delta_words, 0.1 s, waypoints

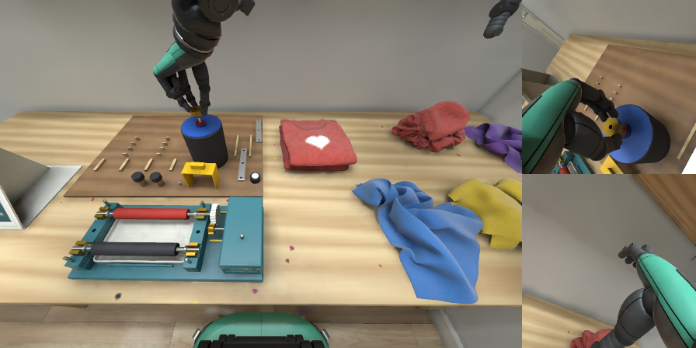R 321 22 371, 9 87 49, 16 -50 85, 96, tips 15 -36 106, 21 130 107, 4 130 108, -13 130 105, -30 125 84. L -146 201 373, -1 100 -1, 87 0 -50, 22, tips 14 -27 124, 23 -63 125, 6 -66 125, -10 -43 56, -22 -42 51. Base. Head 0 34. Camera 373, 0 76 65, 100 0 0

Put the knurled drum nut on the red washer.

R left 9 down 8 away 10 tipaway 0t498501501i500500500m500500500r500500500l500500500 L up 1 close 15t502486496i500506498m500508497r500501500l501500500 B500500500
